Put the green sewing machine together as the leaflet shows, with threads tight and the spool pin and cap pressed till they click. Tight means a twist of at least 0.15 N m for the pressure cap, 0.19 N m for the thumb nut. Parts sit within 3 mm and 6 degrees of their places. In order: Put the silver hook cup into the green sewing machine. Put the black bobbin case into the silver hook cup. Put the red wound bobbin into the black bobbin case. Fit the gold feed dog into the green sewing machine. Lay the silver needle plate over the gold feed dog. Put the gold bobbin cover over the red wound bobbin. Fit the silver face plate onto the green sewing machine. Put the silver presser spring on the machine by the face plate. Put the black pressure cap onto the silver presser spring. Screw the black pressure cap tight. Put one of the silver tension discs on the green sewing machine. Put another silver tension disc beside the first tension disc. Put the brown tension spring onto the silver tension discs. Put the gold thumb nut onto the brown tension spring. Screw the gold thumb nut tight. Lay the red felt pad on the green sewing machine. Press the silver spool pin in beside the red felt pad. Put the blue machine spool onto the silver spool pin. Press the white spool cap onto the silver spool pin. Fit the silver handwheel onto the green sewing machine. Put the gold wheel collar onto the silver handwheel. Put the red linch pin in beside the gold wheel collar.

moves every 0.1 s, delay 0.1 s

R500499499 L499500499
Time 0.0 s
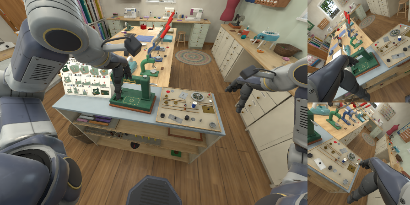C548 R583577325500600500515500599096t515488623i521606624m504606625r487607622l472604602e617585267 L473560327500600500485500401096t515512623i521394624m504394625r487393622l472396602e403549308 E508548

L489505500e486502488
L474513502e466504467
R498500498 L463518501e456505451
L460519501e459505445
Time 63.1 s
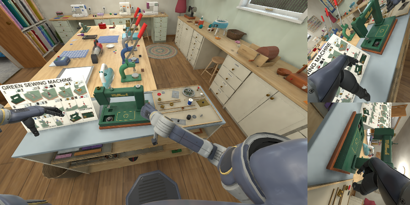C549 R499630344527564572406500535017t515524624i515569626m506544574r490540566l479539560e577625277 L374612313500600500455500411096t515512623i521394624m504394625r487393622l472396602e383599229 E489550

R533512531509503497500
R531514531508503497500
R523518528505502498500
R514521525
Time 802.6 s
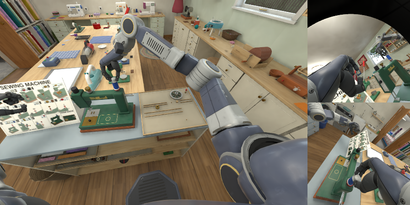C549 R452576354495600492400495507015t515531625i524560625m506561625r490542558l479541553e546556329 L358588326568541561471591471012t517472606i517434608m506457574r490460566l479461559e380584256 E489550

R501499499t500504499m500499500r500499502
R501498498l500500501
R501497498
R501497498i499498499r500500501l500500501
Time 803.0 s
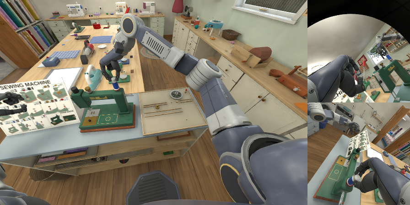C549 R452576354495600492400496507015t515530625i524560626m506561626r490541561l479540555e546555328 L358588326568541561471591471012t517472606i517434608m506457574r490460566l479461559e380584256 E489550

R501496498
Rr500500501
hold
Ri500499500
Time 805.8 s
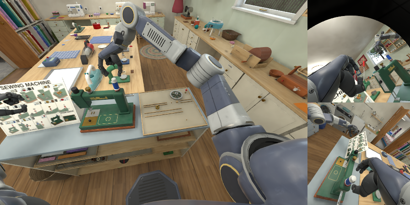C549 R456569356495600493401496510044t515517624i524576626m506576626r490540566l478539560e548550328 L359588326568541561471591471012t517472606i517434608m506457574r490460566l479461559e381584256 E489550

R540500516503511498500e532499499
R545502518503512498500
R546502517502513497500
R544503515502513497500
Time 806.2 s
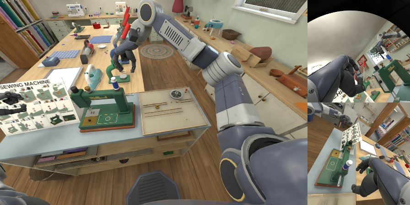C549 R471568362498600497403498525044t515517624i524576626m506576626r490540566l478539560e559550327 L359587326568541561471591471012t517472606i517434608m506457574r490460566l479461559e380585256 E489550

R539509514502513498500e530502494
R534514514501514499500e528504493
R530518514500516499500e522506494
R527520513500516500500e519508494
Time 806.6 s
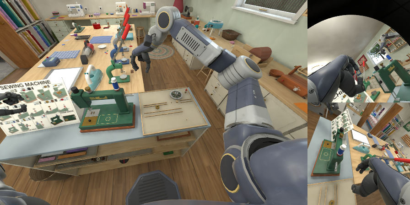C549 R487574369500600500411500545044t515517624i524576626m506576626r490540566l478539560e573551325 L358588326568541561471591471012t517472606i517434608m506457574r490460566l479461559e380584256 E489550

R525522513500516500500e517509494
R525524513500516500500e516509494
R525522512500516500500
R526522511500516500500
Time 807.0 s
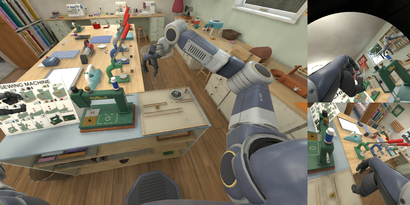C549 R499585376500600499427500568044t515517624i524576626m506576626r490540566l478539560e584556321 L358588326568541561471591471012t517472606i517434608m506457574r490460566l479461559e380584256 E489550

R528522512500516500500
R529522512501516500500
R529522513501516500500e512506493
R528522514500516500500e510505494 Le500499501
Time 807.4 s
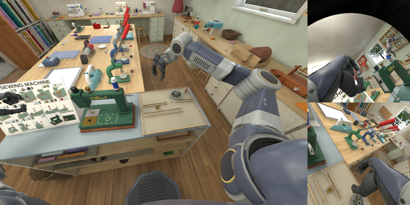C549 R511594382500600500446500584044t515517624i524576626m506576626r490540566l478539560e590559317 L358587326568541561471591471012t517472606i517434608m506457574r490460566l479461559e380584256 E489550

R528522513500516500500e507506495
R527522512500516500500
R526524512500516500500
R526524512500516499500
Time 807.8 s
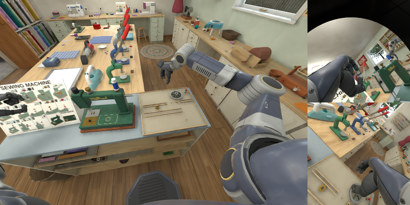C549 R521604387499600499465500594044t515517624i524576626m506576626r490540566l478539560e593563315 L358589326568541561471591471012t517472606i517434608m506457574r490460566l479461559e380584256 E489550

R527524512500516499500
R528524512501516500500e502508498
R527524512501516500500e501507499
R526524511500516500500
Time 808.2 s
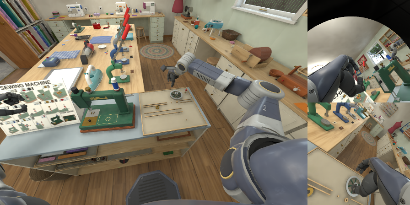C549 R534616393500600500492500600044t515517624i524576626m506576626r490540566l478539560e595567313 L358588326568541561471591471012t517472606i517434608m506457574r490460566l479461559e380584256 E489550

R524526511500513500500
R522528511500509500500
R518531508500505500500
R515531506e498513498
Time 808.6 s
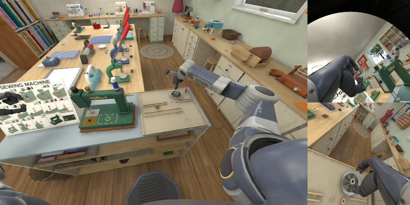C549 R542627398499600499506501600044t515517624i524576626m506576626r490540566l478539560e595571313 L358587326568541561471591471012t517472606i517434608m506457574r490460566l479461559e380584256 E489550

R512527504
R509521503
R506514501
R504508500
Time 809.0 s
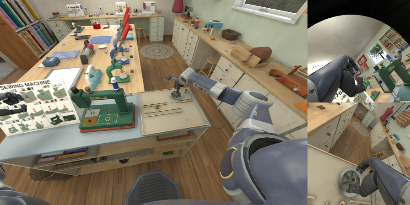C549 R547639400499600499507501600044t515517624i524576626m506576626r490540566l478539560e594578311 L358588326568541561471591471012t517472606i517434608m506457574r490460566l479461559e380584256 E489550

hold
hold
R501499499
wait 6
R500500499
hold
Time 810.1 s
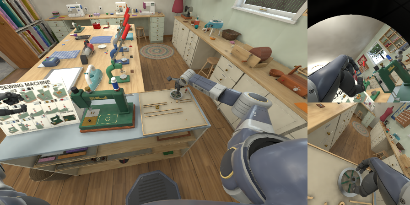C549 R547640400499600499507501600044t515517624i524576626m506576626r490540566l478539560e594579311 L358588326568541561471591471012t517472606i517434608m506457574r490460566l479461559e380584256 E489550

hold
hold
R501503499
R501506498
R501509498
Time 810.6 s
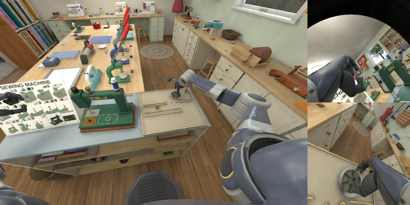C549 R547641400499600499507501600044t515517624i524576626m506576626r490540566l478539560e594579311 L358588326568541561471591471012t517472606i517434608m506457574r490460566l479461559e380584256 E489550

R502511498
R501510498
R501508499
R501506500
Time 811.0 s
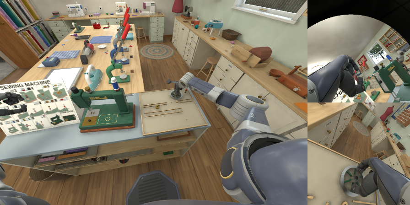C549 R547646400499600499507501600044t515517624i524576626m506576626r490540566l478539560e593582311 L358588326568541561471591471012t517472606i517434608m506457574r490460566l479461559e380584256 E489550

R501505499
hold
hold
hold
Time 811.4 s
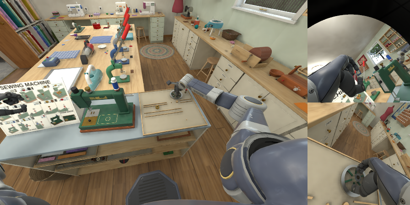C549 R548647400499600499507501600044t515517624i524576626m506576626r490540566l478539560e593583311 L358588326568541561471591471012t517472606i517434608m506457574r490460566l479461559e380584256 E489550

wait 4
Rt500505501i500494500m501494500
hold
Rt500505500i500494499m500494499
Rt500505500i500494500m500494500
Rt500505500i500495500m500494500
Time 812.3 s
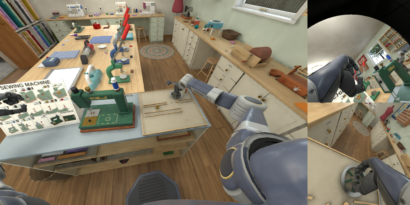C549 R548647400499600499507501600033t515522625i524570625m506570625r490540566l478539560e593583311 L358588326568541561471591471012t517472606i517434608m506457574r490460566l479461559e380584256 E489550

Rt500504500i500496500m500495500
Rt500505500i500494500m500494500
Rt499505500m500494500
Rt499505500i500495500m500499500
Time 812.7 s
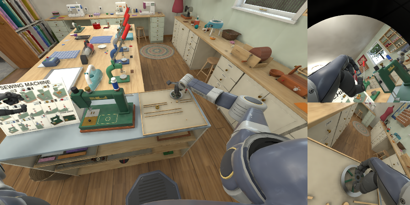C549 R548647400499600499507501600021t516528625i524564626m506564626r490540566l478539560e593583311 L358588326568541561471591471012t517472606i517434608m506457574r490460566l479461559e380584256 E489550

Rt500505498i499498499m500497498
Rt501514496i498494498m499493497r500500498l501500498
Rt502520493i498491496m499489495r500500497
Rt501516495i499492497m500491496l501500497
Ri499491497r500500497
Rr500500497l500500498
